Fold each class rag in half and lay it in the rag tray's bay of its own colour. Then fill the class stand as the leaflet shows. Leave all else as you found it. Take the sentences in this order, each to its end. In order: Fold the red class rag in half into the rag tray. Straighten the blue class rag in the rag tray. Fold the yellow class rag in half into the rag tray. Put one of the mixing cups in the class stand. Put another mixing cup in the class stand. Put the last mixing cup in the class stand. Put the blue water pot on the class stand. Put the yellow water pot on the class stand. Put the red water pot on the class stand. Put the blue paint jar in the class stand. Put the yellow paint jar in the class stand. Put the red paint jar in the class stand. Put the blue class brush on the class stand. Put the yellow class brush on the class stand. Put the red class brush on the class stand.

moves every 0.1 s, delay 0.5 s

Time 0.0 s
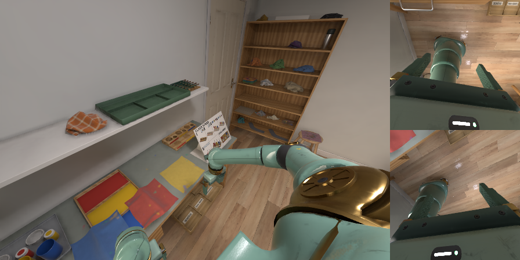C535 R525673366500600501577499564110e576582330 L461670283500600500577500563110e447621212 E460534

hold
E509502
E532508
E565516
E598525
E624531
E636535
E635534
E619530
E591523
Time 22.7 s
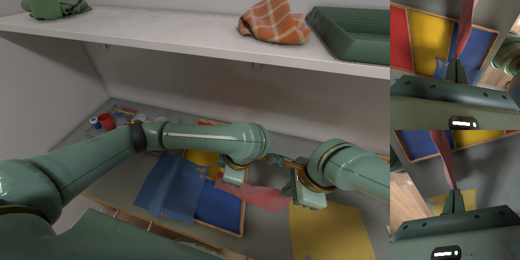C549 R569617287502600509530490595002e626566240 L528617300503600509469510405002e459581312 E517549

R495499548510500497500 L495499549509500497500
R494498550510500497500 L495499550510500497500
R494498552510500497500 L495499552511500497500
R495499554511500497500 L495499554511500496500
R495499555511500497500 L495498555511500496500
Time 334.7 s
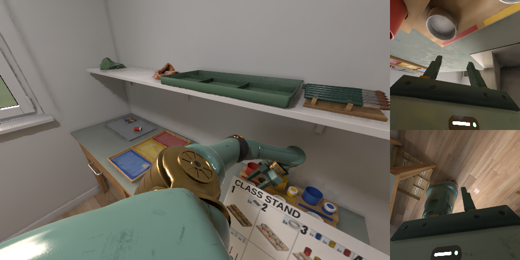C530 R589630175506600500519499402030e553582110 L554640370436576494508500400060e524575351 E580530

hold
hold
hold
hold
hold
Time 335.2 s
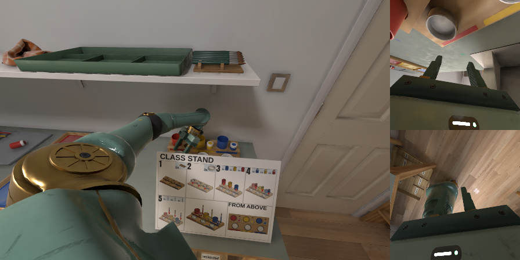C538 R603627234504600503570499429030e609579160 L465637377450576459563500422060e451572344 E545538

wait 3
B498502500
B495505500
B491509500
B488512500
B485515500
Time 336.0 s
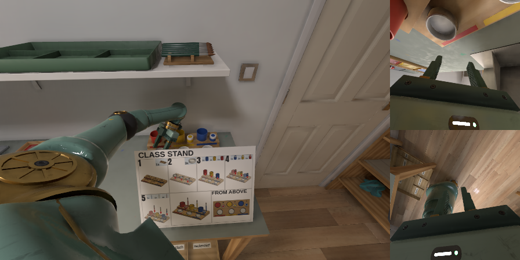C539 R602627241504600504575499434030e613578168 L454636374453576456568500427060e443571340 E541539

B482518500
B480520500
B477523500
B474526500
B472528499
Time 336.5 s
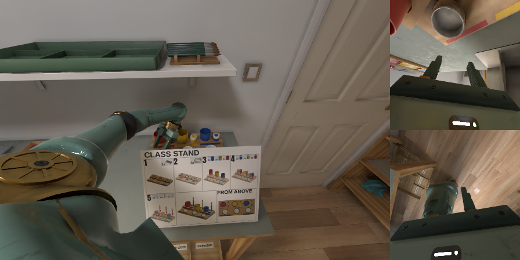C539 R602627241504600504575499434030e614578169 L454636374453576456568500427060e444571340 E541539

B471530499
B469531500
B467533500
B465535500
B464536500
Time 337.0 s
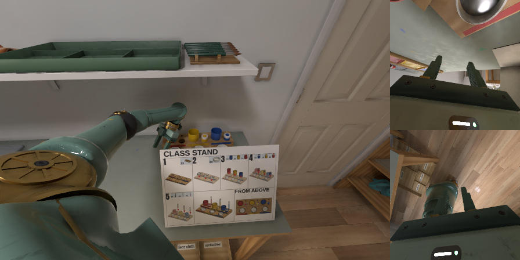C539 R602627241504600504575499434030e613578168 L454636374453576456568500427060e443571340 E541539

B463536500
B463537500
B463538499
B463538499
B463537500
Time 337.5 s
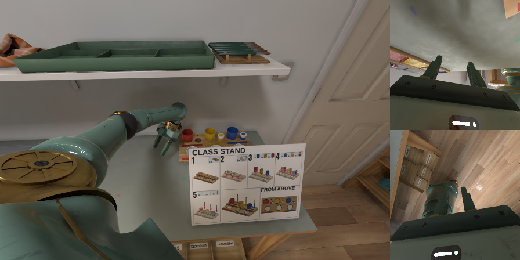C539 R602627241504600504575499434030e613578169 L454636374453576456568500427060e443571340 E541539

B463536500
B464535500
B465535500
B467534500
B469532500
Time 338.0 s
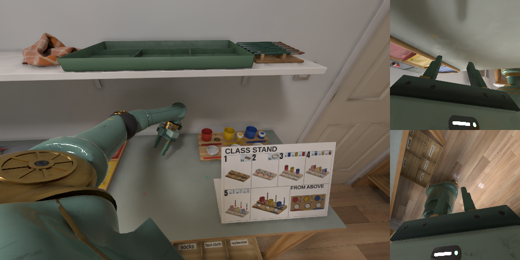C539 R602627241504600504575499434030e616578169 L454637374453576456568500427060e446571340 E541539

B470529500
B472527499
B475525499
B477523500
B479521500
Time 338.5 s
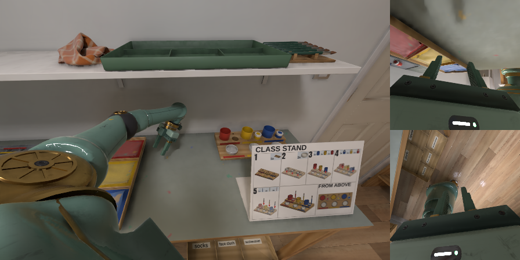C539 R602627241504600504575499434030e614578168 L454637374453577456568499427060e443571340 E541539

B483518500
B486514500
B488511500
B491509500
B495506500
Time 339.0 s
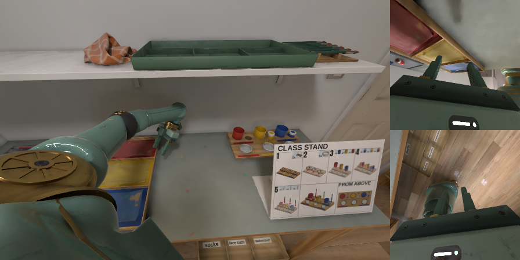C539 R602627241504600504575499434030e615578168 L454637374453576456568500427060e445571340 E541539

hold
B498502500
B496505500
B493508500
B490512500
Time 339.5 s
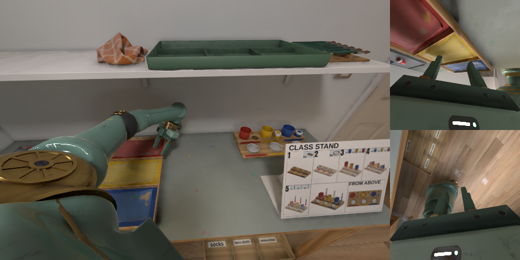C539 R603626242504600504575499434030e614578169 L454636374453577456568499427060e443571340 E541539

B487516500
B484519500
B481522500
B479525500
B476528500
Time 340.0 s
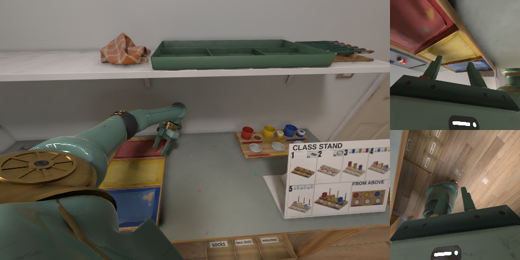C539 R602627242504600504575499434030e613578169 L454636374453576456568500427060e443571340 E541539

B474531500
B473533500
B471535500
B469536500
B468537500
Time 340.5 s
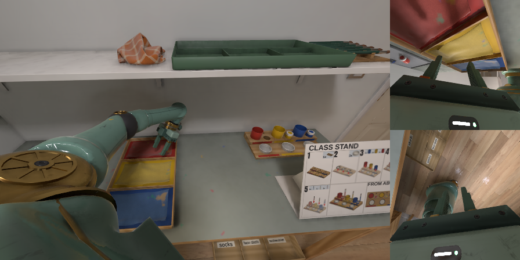C539 R602627241504600504575499434030e613578168 L454636374453576456568500427060e443571340 E541539

B468539500
B467540500
B467540500
B467539500
B467539500
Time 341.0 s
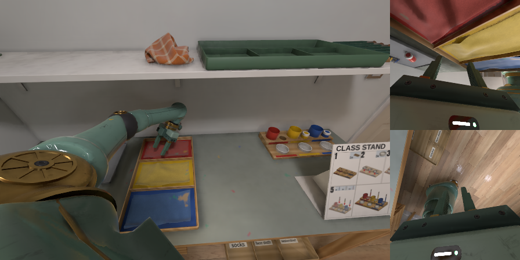C539 R602627241504600504575499434030e616578168 L454636374453576456568500427060e445571340 E541539

B468538500
B469537500
B470536500
B471534499
B473532500
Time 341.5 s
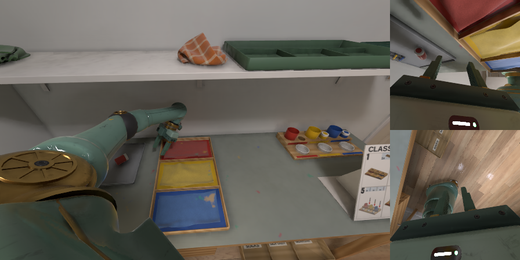C539 R602627242504600504575499434030e613578169 L454636374453576456568500427060e443571340 E541539

B475529500
B478527500
B480524500
B482521500
B485518500
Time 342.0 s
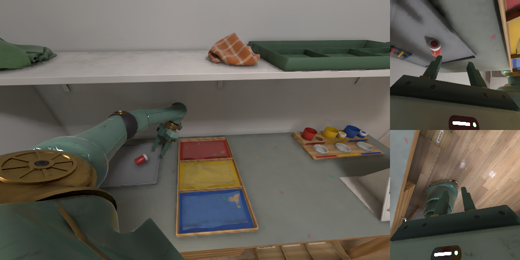C539 R602627241504600504575499434030e616578168 L454637374453576456568499427060e445571340 E541539

B488514500
B491510500
B494507500
hold
hold
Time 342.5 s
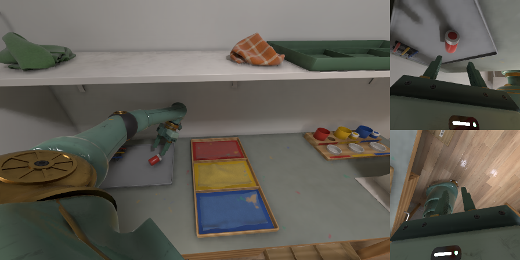C539 R602627241504600504575499434030e615578168 L454636374453577456568500427060e444571340 E541539

hold
L500508499500500500503
L498518498500499500496
L498525498
L500527498
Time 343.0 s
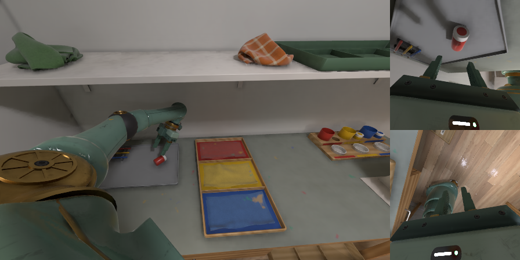C539 R602627241504600504575499434030e614578168 L454637374453577456568499427060e443571340 E541539

L500524499
L499518499
L500515500
L500513501
L500509501
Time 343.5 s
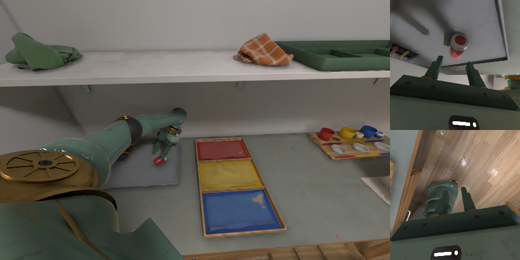C539 R602627241504600504575499434030e613578168 L454646373453576455569499428056e448577338 E541539

L500505500
L500503500
L500501500
hold
L500499500500500500460
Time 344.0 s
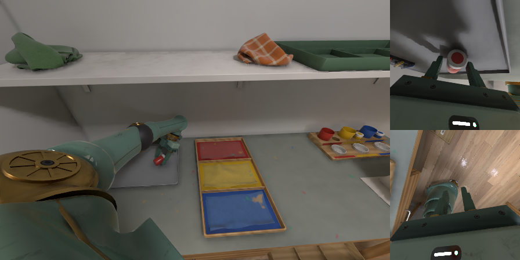C539 R602627241504600504575499434030e613578168 L453654373453576455569499428056e456581337 E541539

L500500500500500500460
L500500500500500500460
L500500500500500500490
L500500500500500500490
L500500499500500500490
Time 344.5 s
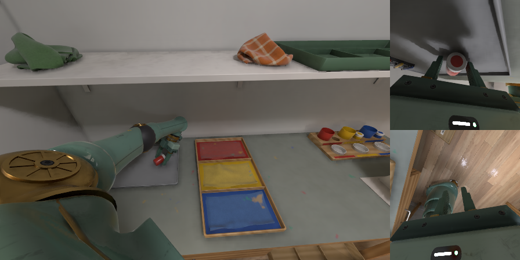C539 R602627241504600504575499434030e613578168 L454655373453576455569499427054e457581337 E541539

hold
L499500500
hold
hold
hold
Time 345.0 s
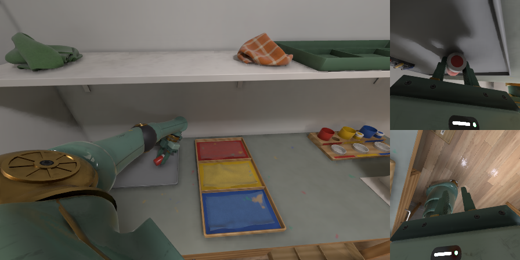C539 R602627241504600504575499434030e613578169 L454655373453576455569500427037e457581337 E541539

hold
L500498500502499499500
L499495501505498498500
L499491501507497497500
L499488500509495496500
L500486501511494496500
L500487501512494495500
